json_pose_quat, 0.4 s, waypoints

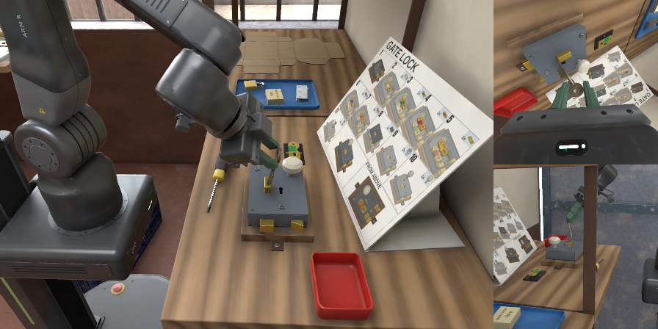R 452 -22 160, 51 41 -76, 6 86 50, 28. Camera 436 -558 537, -4 80 -60, 100 4 -1
{"arm": {"position": [0.452, -0.022, 0.160], "rotation": [0.247, 0.097, 0.933, 0.243], "gripper": 0.028}}

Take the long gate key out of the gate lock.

{"arm": {"position": [0.426, -0.087, 0.121], "rotation": [-0.056, 0.115, 0.973, 0.192], "gripper": 0.000}}
